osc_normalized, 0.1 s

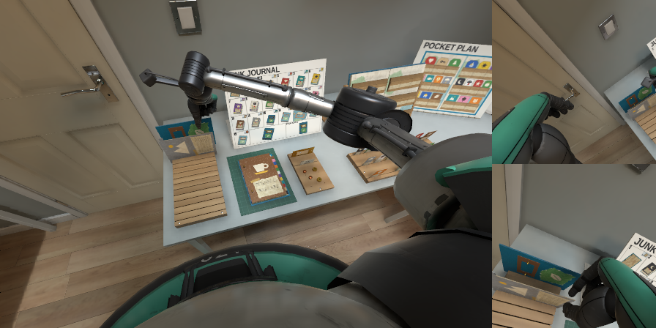R 538 21 181, -9 15 -98, 98 -19 -11, 2, tips 15 34 124, 16 60 126, 6 43 74, -10 40 66, -21 39 59. L 407 274 507, 0 0 -100, -100 0 0, 96, tips 15 12 123, 21 -106 124, 4 -106 125, -13 -107 122, -28 -104 102. Base. Head -14 54. Camera 83 -18 577, 54 -14 -83, -25 -97 1

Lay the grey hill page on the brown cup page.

[0.016, 0.079, -0.033, -0.058, -0.064, 0.071, 0.96, 0.000, 0.000, 0.000, 0.000, 0.000, 0.000, 0.000, 0.000, 0.000, 0.000, 0.000, 0.000, 0.000, 0.000, 0.000, 0.000, 0.000, 0.000, 0.000, 0.000, 0.000, -1.00, 0.000, 0.000, 0.000, 0.000, 0.000, 0.000, 0.000, 0.000, 0.000, 0.000, 0.000, 0.000, 0.000, 0.000, 0.000, 0.000, 0.000, 0.000, 0.000, 0.000]
